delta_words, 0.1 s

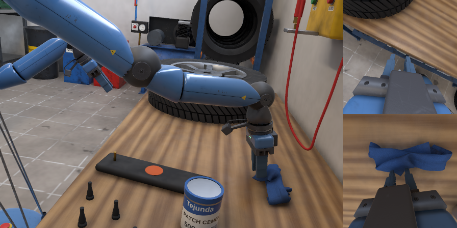R 293 423 744, 19 98 1, 3 0 -100, 28. L -218 328 1129, 61 79 10, 15 0 -99, 28. Camera 454, 3 35 94, 100 -9 0

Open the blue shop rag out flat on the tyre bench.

R right 1 down 5 tipaway 0 L right 0
